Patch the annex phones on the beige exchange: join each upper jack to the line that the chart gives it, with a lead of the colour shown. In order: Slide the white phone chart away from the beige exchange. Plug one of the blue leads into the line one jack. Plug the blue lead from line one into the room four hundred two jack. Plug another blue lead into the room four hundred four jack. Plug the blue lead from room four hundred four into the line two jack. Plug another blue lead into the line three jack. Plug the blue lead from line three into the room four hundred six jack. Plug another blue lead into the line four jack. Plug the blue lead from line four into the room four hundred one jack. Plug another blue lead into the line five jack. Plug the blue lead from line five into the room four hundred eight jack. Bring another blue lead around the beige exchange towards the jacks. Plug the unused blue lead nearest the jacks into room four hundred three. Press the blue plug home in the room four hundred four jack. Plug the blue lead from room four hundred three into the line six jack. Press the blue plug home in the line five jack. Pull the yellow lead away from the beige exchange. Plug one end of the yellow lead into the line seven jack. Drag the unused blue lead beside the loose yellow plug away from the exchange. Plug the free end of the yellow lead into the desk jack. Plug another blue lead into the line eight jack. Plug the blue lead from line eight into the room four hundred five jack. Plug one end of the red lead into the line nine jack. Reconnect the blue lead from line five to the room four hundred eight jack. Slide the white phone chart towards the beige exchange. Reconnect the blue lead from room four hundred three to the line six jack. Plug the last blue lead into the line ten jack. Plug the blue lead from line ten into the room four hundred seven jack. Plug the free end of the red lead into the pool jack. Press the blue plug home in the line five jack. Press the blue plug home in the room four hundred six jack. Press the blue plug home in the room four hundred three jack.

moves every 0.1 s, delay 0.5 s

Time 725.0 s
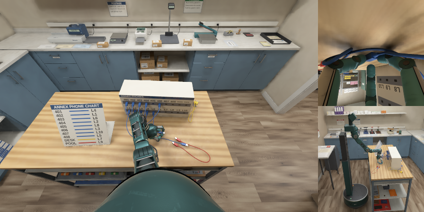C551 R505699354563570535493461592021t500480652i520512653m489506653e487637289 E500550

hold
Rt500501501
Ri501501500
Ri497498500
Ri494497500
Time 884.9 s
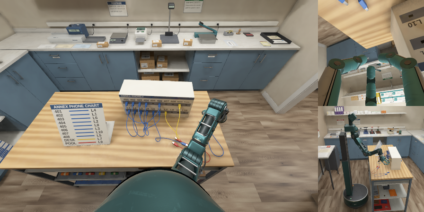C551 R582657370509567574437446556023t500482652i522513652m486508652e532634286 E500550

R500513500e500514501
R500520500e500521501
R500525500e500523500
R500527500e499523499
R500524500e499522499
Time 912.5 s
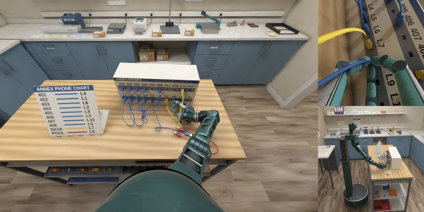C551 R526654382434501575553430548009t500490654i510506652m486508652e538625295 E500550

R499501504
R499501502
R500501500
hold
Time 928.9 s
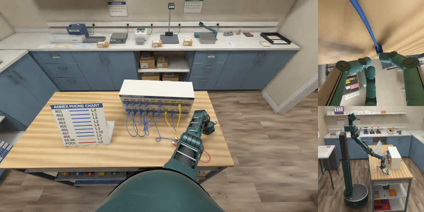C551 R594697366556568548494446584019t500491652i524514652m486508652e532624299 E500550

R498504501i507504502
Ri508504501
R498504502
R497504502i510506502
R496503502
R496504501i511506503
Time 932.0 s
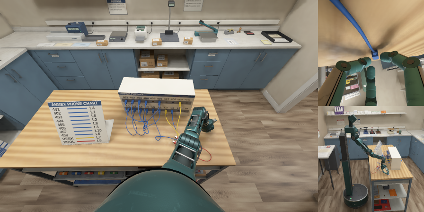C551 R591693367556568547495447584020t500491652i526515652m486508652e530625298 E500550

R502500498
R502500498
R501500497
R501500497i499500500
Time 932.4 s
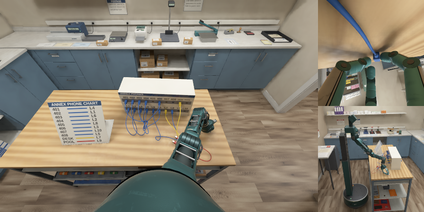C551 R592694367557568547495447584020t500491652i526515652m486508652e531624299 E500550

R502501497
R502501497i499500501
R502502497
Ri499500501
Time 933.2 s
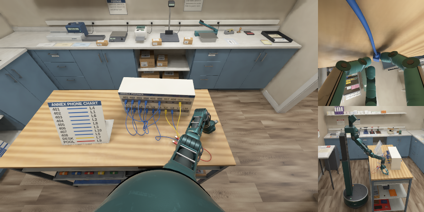C551 R594694365556568546495447584020t500491652i525515652m486508652e531626297 E500550

hold
hold
hold
R498500501
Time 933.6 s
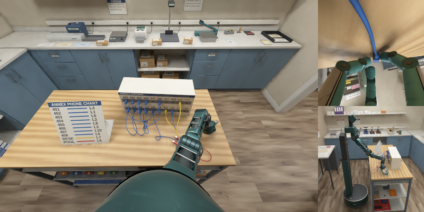C551 R594694365556568546495447584019t500491652i525514653m486508652e531626297 E500550

R497500501
R497501501
hold
hold
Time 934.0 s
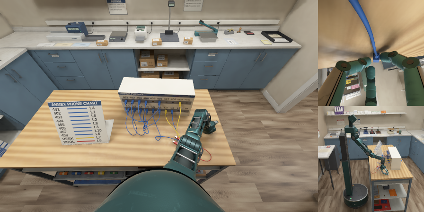C551 R594694365556568546495447584019t500491652i525514652m486508652e531626297 E500550

R500500500
hold
hold
R499500500500505500500
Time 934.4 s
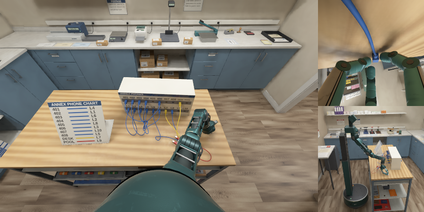C551 R593694365557568546495447584019t500491652i525514652m486508652e531626297 E500550

R498501501501509500500
R497500502501511499500
R497501502500511500500
R498500501499508500500
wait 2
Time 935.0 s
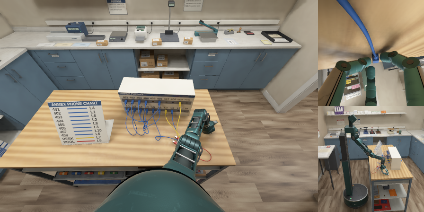C551 R593694365558568545497447585019t500491652i525514652m486508652e531625298 E500550

hold
R500500499i490494500
Ri489494500
Ri489493499
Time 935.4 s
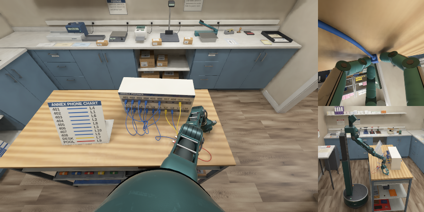C551 R592694365564567537509446584019t500491652i525514652m486508652e532616306 E500550

Ri487493497
Rt500502500i486492495
Rt500503499
Rt500506498
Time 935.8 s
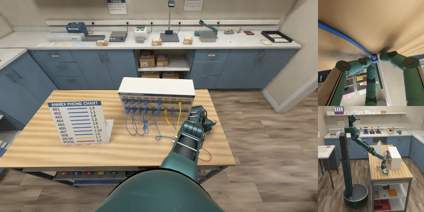C551 R592694365564568536509446584018t500491652i523513652m486508652e532615306 E500550

Rt500508497
Rt500510495
hold
hold
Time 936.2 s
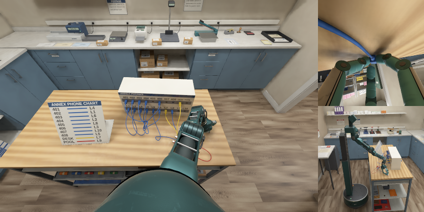C551 R592694365564568536509446584013t500489653i516509653m486508652e532615306 E500550

R499494500
R498487500500500501500
R495482503501500506500
R494480507501501512500
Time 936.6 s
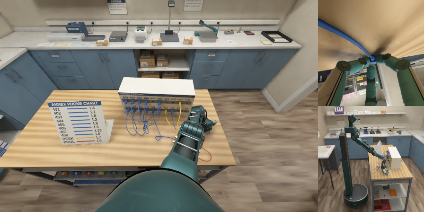C551 R592694365564568536509446584013t500491653i516509654m486508652e532615306 E500550

R493481509501500515500
R493482510501499515500
R492483508501498515500
R491482508502497515500
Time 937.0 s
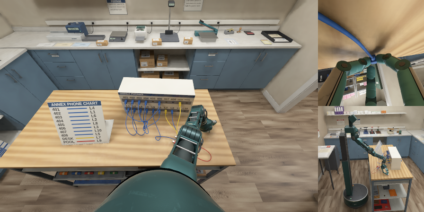C551 R591692365563568536510447584012t500492653i516510654m486508652e531620303 E500550

R490484506503497515500
R490486505503496514500
R491488504503495514500
R491489503504495514500
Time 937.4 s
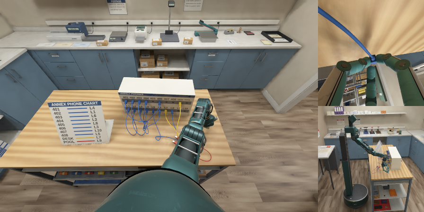C551 R588685368550579537519448584012t500492653i516510654m486508652e534617304 E500550

R490489502504495514500
R490488501505495513500
R490489501506495513500
R490491500506494513500
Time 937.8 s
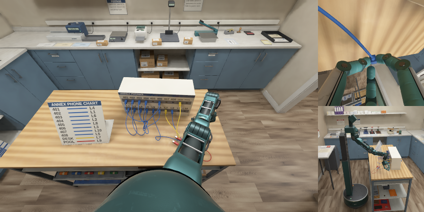C551 R584679371531586541526451583012t500492653i516510654m486508652e538613305 E500550

R490490500506494512500
R490490500507494512500
R491490500508494512500
R492489499508494511500
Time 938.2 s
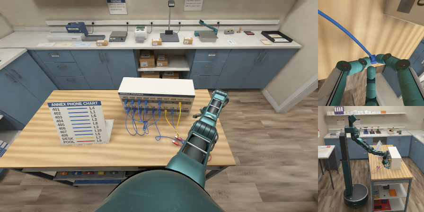C551 R579674372510587548530451582012t500492652i516510654m486508652e542610304 E500550

R491488499509494511500
R491488499509494511500
R491488499510494510500
R490488500510494510500
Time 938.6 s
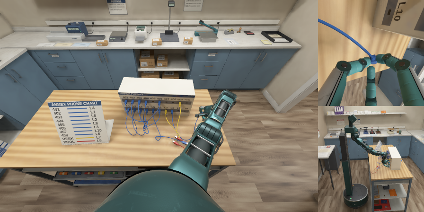C551 R574670372491583555532450580012t500492652i516510654m486508652e546610301 E500550

R490488500510494509500
R490487500511494509500
R490487500512495509500
R489487500512495509500
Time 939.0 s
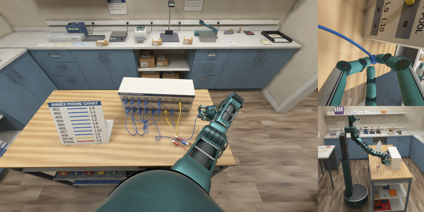C551 R570665372473573563534445577012t500492652i516510654m486508652e549611299 E500550

R488487501512494508500
R488486501512494507500
R488485502512495507500
R488485502512495507500
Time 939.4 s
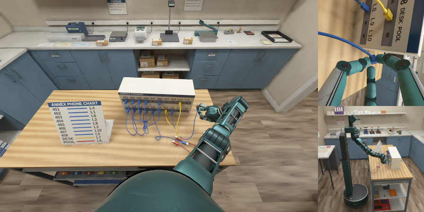C551 R566659373459558570535439571012t500492652i516510654m486508652e551612296 E500550

R487485503513495507500
R487484504513496506500
R487483504513496506500
R487484504513496506500
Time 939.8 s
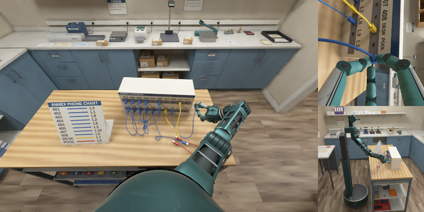C551 R561653373447540575537432563012t500492652i516510654m486508652e552614293 E500550

R490488503510497505500
R493492502507498503500
hold
hold
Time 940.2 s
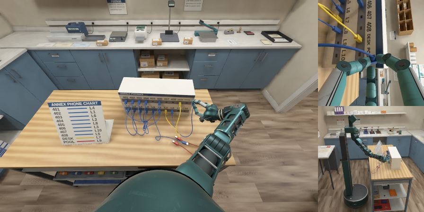C551 R555646374439521577540425553012t500492652i516510654m486508652e551616292 E500550

hold
hold
hold
R500502501
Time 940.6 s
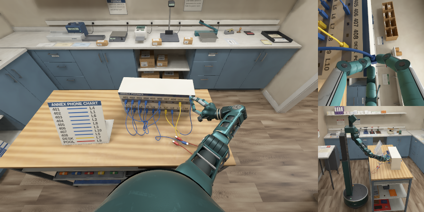C551 R551640376435506576544421544012t500492652i516510654m486508652e551617292 E500550

R500508501e500508500
R500516500e500518500
R500524499e500524500
R500527500e501521500
R500525500e501520501
R500522500e500520500
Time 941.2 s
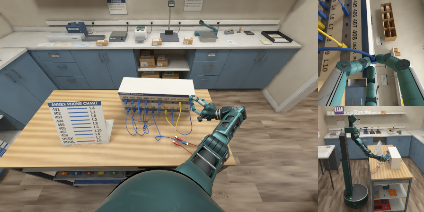C551 R551640376435505576544421543012t500492652i516510654m486508652e551617292 E500550

R500520500e500521500
R500520500e500521500
R500519500e500521500
R500515500e500522500
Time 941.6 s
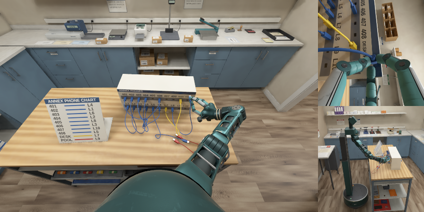C551 R551641376435505576544421543012t500492652i516510654m486508652e551617292 E500550

R500508500
hold
hold
hold
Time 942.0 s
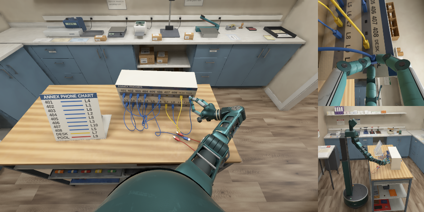C551 R551642376435505576544421543012t500492652i516510654m486508652e551616292 E500550

hold
hold
R499501500500500501500
R499501501500500502500
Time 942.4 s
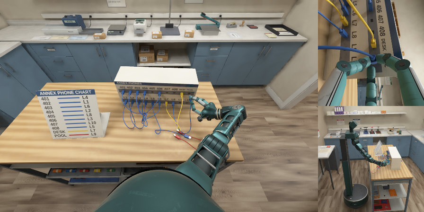C551 R551640376435505576544421543012t500492652i516510654m486508652e551617292 E500550

R498501501501501504500
R498500501501501505500
R497501501501501505500
R498500502501501504500
R498501501501501503500
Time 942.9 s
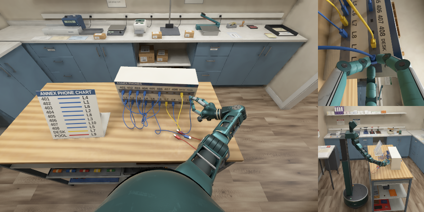C551 R551640376435505576544421543012t500492652i516510654m486508652e551617292 E500550

R499501501501500503500
hold
R500499500
hold
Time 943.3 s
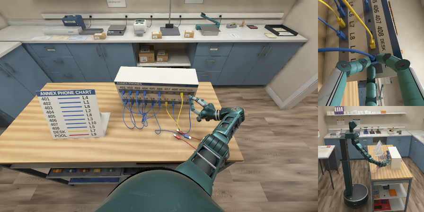C551 R550640376435500576549424542012t500492652i516510654m486508652e551616292 E500550

hold
hold
R500499500e498508499
Re498514498
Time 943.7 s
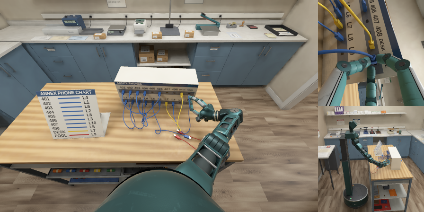C551 R549641377436496577553425540012t500492652i516510654m486508652e551615293 E500550

Re498518498
Re498519498
Re498520498
Re499518499
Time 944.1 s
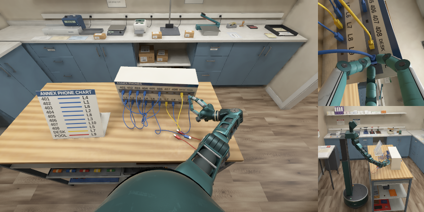C551 R549640377436497577552425540012t500492652i516510654m486508652e551616293 E500550

R500500500e500514500
hold
hold
hold
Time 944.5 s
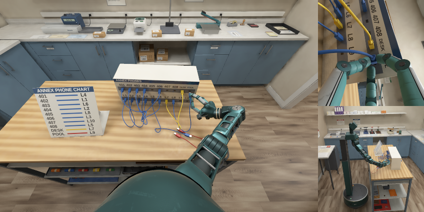C551 R549634377436497577552425541012t500492652i516510654m486508652e550616292 E500550

hold
hold
hold
R500501501
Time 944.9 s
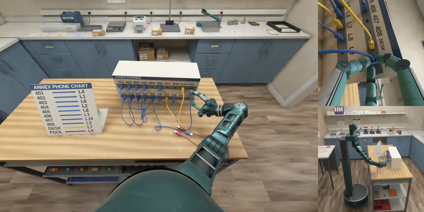C551 R549630377436497577552425541012t500492652i517510654m486508652e550618292 E500550

R500500502
R499500503
R499500503500499501500
R500501502
R501500502
R501500502
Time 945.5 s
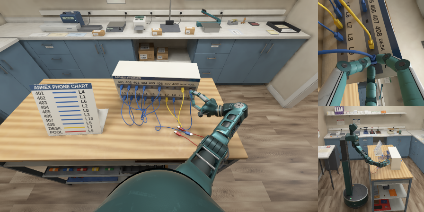C551 R549630377436497577552425541012t500492652i517510654m486508652e550617292 E500550

R500500502
hold
R499500501
hold
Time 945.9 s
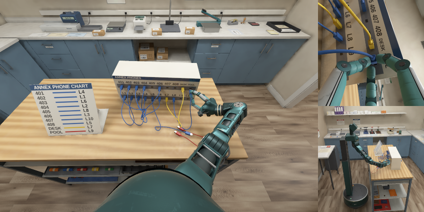C551 R549630378435496576553426541012t500492652i517510654m486508652e551615293 E500550

R500500500
hold
hold
R500499501
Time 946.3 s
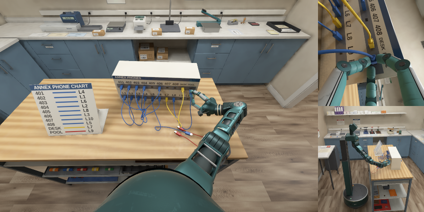C551 R549630379435496576553425541012t500492652i517510654m486508652e551614294 E500550

hold
R500499501
R500499501
hold
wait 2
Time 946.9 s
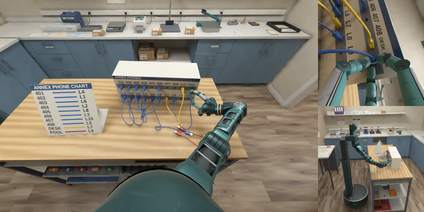C551 R549630379435496576553426541012t500492652i517510654m486508652e551614294 E500550

R500499500
R500499501
hold
R500500502
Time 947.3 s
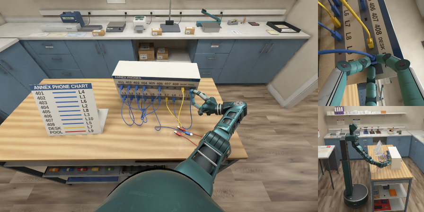C551 R550630379435496576553426541012t500492652i517510654m486508652e551614294 E500550

R500500503
R500499504
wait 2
R500500502500500501500
hold
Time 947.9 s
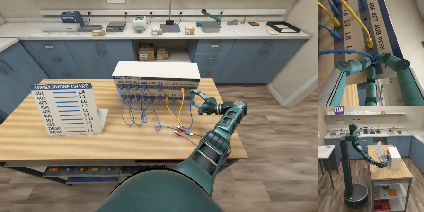C551 R550630380435496576553426541012t500492652i517510654m486508652e552613295 E500550

R500500502500500500500
hold
hold
R500500503
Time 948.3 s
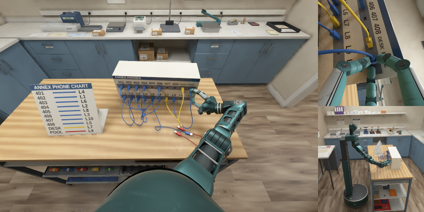C551 R550629380435496576553426541012t500492652i516510654m486508652e552612296 E500550

R500500504
R500500505
hold
hold
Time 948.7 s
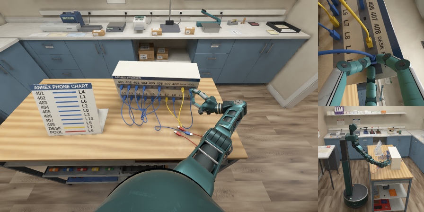C551 R550630380435495576553426541012t500492652i516510654m486508652e552611296 E500550

hold
hold
R500500502
R500500501
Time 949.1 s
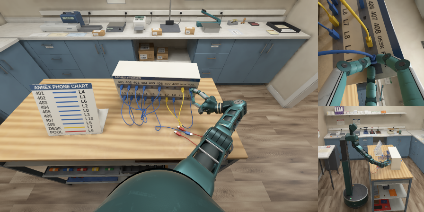C551 R550630381435495576553426541012t500492652i516510654m486508652e553610297 E500550

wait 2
Rt500491500i506504500
Rt500488499i510506500
Rt500489497i509505499
Rt500494499i508505499
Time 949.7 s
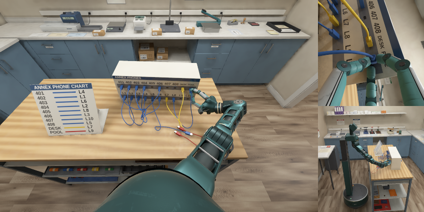C551 R550630381435495576553426541012t500492652i516510654m486508652e553609297 E500550

Rt500501501i502501499
Rt500504502
Ri498499500
hold
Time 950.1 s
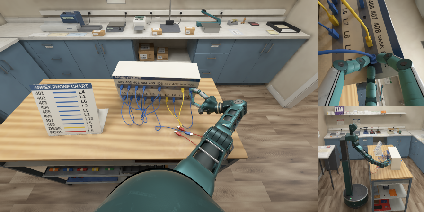C551 R550630381435495576553426541020t500485652i521512654m486508652e553609297 E500550

hold
hold
R503500497
R506499495
